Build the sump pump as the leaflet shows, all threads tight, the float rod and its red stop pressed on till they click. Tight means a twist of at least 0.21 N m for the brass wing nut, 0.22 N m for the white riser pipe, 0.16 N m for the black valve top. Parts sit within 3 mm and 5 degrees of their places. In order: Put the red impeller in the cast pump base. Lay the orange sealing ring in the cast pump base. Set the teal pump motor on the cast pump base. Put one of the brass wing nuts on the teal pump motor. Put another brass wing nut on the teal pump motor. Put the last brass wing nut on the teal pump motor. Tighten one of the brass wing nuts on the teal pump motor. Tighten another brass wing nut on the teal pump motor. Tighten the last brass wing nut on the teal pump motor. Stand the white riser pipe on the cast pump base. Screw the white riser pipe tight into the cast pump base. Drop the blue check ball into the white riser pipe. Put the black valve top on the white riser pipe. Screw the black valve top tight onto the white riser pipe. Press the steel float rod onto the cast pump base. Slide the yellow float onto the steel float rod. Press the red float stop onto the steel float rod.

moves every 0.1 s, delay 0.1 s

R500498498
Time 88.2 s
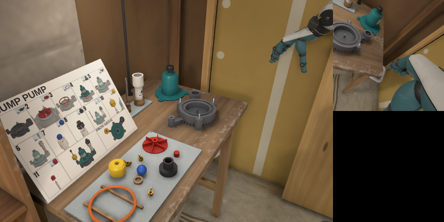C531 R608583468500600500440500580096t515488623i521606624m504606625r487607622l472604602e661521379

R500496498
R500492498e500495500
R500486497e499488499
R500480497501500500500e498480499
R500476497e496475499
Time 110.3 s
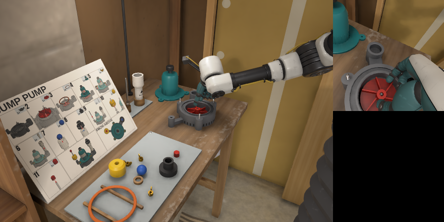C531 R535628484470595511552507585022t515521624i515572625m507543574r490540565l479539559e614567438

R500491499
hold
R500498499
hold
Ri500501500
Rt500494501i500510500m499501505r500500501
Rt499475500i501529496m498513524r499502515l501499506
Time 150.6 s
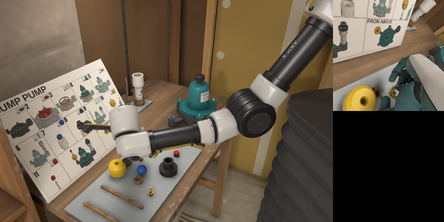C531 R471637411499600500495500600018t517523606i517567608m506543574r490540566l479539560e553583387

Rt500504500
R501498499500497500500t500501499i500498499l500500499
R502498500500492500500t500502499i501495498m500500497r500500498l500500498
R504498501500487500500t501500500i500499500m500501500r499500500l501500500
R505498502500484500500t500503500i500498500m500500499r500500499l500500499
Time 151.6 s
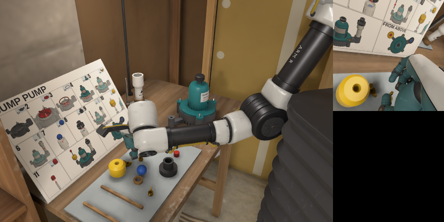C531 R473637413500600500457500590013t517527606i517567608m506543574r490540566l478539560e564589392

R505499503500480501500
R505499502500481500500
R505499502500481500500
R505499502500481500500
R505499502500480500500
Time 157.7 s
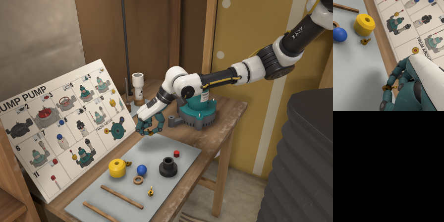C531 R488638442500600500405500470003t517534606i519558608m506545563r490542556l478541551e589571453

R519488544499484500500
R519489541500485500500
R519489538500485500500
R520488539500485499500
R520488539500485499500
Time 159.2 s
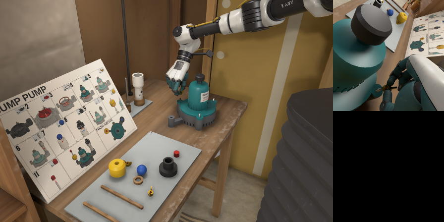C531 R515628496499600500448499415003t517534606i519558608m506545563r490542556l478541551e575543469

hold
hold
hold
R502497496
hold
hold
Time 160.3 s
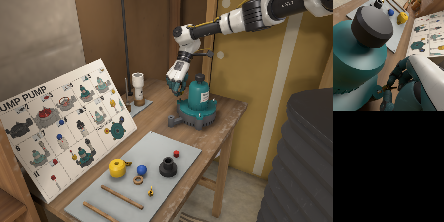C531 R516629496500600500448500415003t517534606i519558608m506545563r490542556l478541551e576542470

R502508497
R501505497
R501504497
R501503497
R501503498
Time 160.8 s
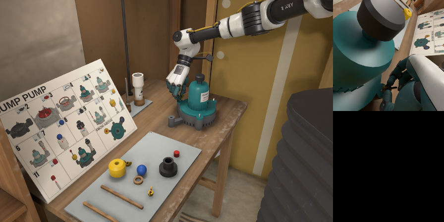C531 R516633495501600502448502415003t517534606i519558608m506545563r490542556l478541551e576545468

R501503498
R501502497
hold
hold
hold
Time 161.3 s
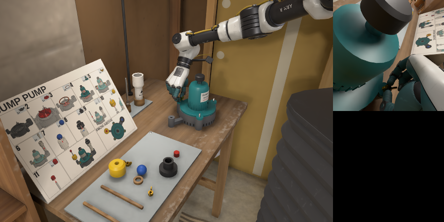C531 R516635496501600502448502415003t517534606i519558608m506545563r490542556l478541551e574548467

Rt500501499i501497498
Rt501500500i500499500
Rt500498500i500502500
R502497498t500495500i499504500
Rt499493500i499509499m500499503r500499502l500499502
R501497498t500496500i499507499m500499506r501497503l500499504
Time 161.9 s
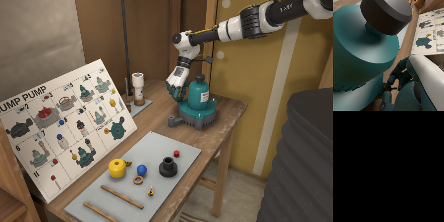C531 R516635495501600502448502415007t517531606i518560608m506545563r490542556l478541551e574547467

Ri499504500m500500506r500499506l500499503
Rm500500506r500500504l501499505
R500491497501501500500m500499505r500500503
R497479496501502500500i500499500m500499504r500500502l501499503
R486475490501505501500r500500502l500500502
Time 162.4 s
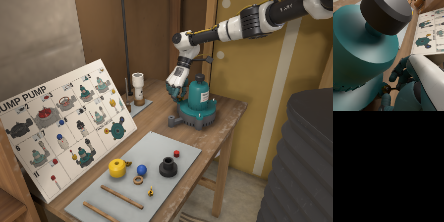C531 R516634495501600502448502415014t517527606i517567608m506544572r490540562l479539557e575547467

R469482481501510501500r500500502
R455491473501515501500m500500501r500500502l500500501
R448492471501517502500
R448489471501518503500r500500501
R450486471501519504500
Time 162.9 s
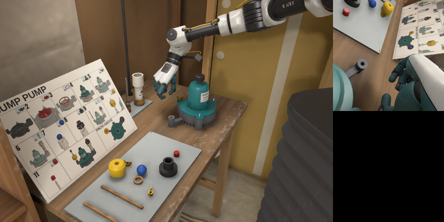C531 R500627487500600504433503426013t517527606i517567608m506543574r490540565l478539560e576543469

R453483471501520504500
R457481472500520504500
R462480474499520504500
R467480476499521504500
R473482478499521503500
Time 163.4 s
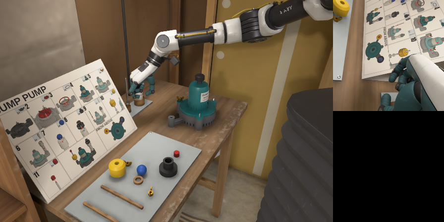C531 R477620474496600505412499452013t517527606i517567608m506543574r490540566l478539560e574551465

R479484480499521503500
R485487483499521502500
R489490485499521502500
R494493487499521501500
R497495489499521501500
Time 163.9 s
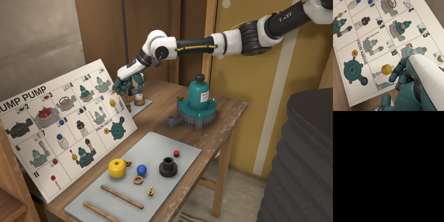C531 R466613465494600504401495486013t517527606i517567608m506543574r490540566l478539560e573559459

R500497490499521502500
R502499490500520502500
R505500491500520502500
R506501491499520502500
R508502492499521503500
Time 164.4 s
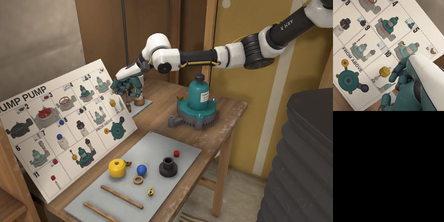C531 R466612460493600505403492521013t517527606i517567608m506543574r490540566l478539560e574568452

R509502491499520503500
R511502491499520503500
R511502491499520504500
R513502490499521505500
R513502490499520505500
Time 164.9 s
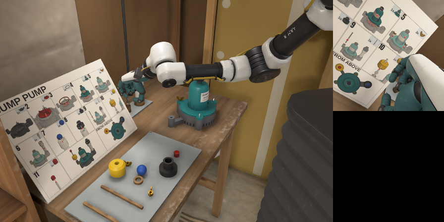C531 R471613456489599506417487554013t517527606i517567608m506543574r490540566l478539560e577576445

R514502490499519505500
R515502490499519505500
R517501488498520506500
R517500487498520507500
R518501487498519507500
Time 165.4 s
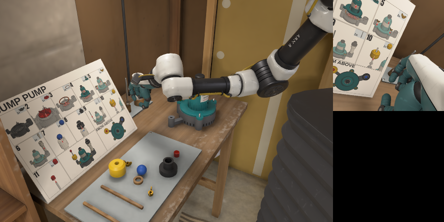C531 R477615452482598508441482579013t517527606i517566608m506543574r490540566l478539560e581583435

R518500487498519506500
R517500488498517506500
R515499490499515505500
R511500493499510503500
R505499496500505501500
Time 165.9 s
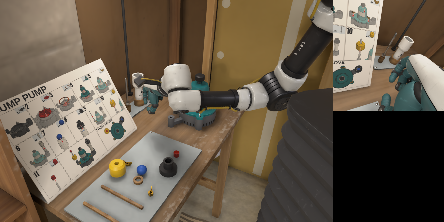C531 R486615446474596512470480593013t517527606i517566608m506543574r490540566l478539560e585588425

R501499498
hold
R500498499500500500500
B500501500
B502508500
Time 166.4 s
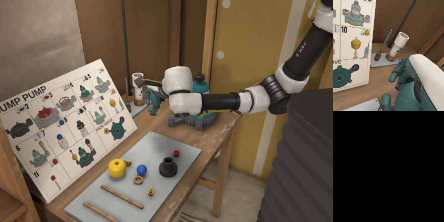C531 R487615445473595513475480595013t517527606i517566608m506543574r490540566l478539560e585589423

B505521499
R500498496 B509536498
B512549498
B514557498
B514559498
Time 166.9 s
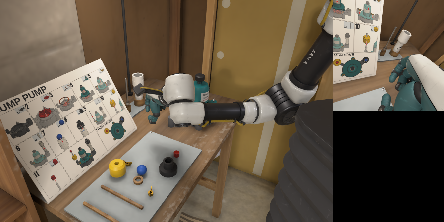C531 R487615429473595513475480595013t517527606i517566608m506543574r490540566l478539560e585590408

B513556497
B512550498
B509538498
B506524499
hold
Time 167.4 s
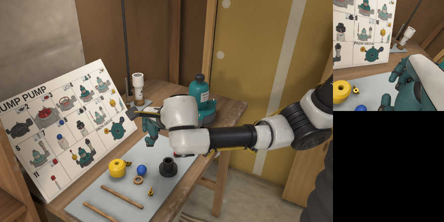C531 R487615404473595514476480595013t517527606i517566608m506543574r490540566l478539560e585589383

hold
hold
hold
hold
hold
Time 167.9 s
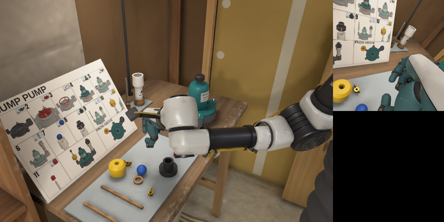C531 R487616404473596513476480595013t517527606i517566608m506543574r490540566l478539560e585589380

hold
hold
hold
hold
hold
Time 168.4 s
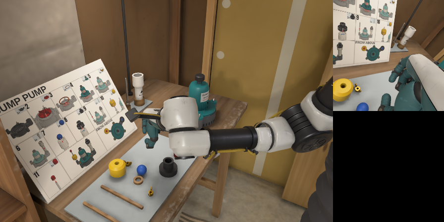C531 R487615403473595513476480595013t517527606i517566608m506543574r490540566l478539560e585589380

R494506502499500497500
R487515505497500494500
R478524509495500490500
R475529511494500488500
R473531512494500488500
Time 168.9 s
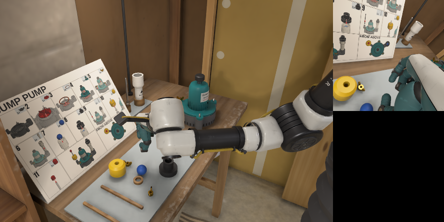C531 R481623406483598508474487596013t517527606i517566608m506543574r490540566l478539560e578588379

R475530512495500489500
R479525509496499491500
R485518506496499493500
R493509503498500496500
R498502501
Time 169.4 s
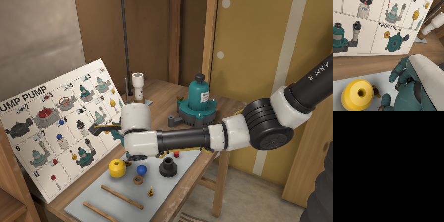C531 R471636411500600500473500596013t517527606i517566608m506543574r490540566l478539560e560584375

hold
hold
hold
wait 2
R500499501
hold
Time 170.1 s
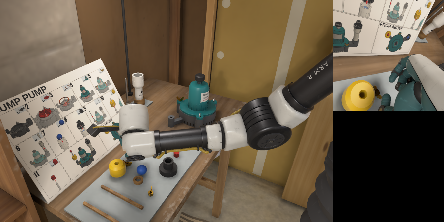C531 R471637411500600500473500596013t517527606i517566608m506543574r490540566l478539560e558583375

R500498501
hold
hold
hold
R501510498
R501522497
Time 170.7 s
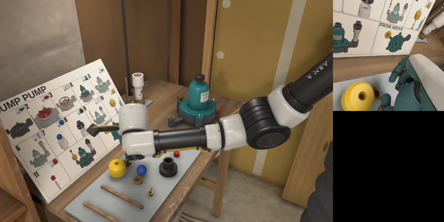C531 R471637412500600500473500596013t517527606i517567608m506543574r490540566l478539560e558583375

R502529497
R501525499
R501516499
R501507499
hold
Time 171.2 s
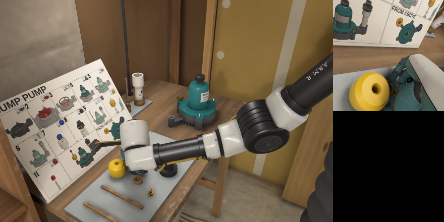C531 R471649411500600500473500596013t517527606i517566608m506543574r490540566l478539560e555582371

hold
hold
Rt500505500i501495500
hold
Ri500495500
Ri500495500
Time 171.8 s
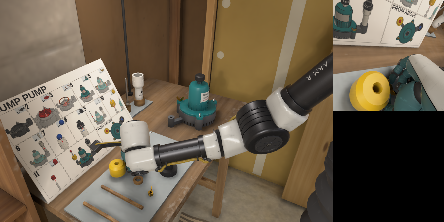C531 R471649411500600500473500596007t517531606i518562608m506543574r490540566l478539560e555582371

Rt500501500i500495500
Rt500502500i501495500
Rt500499500i500499499
Rt501502499i501497498m500500498r500500498l501500498
Rt501504498i501497497m500500497r500500497
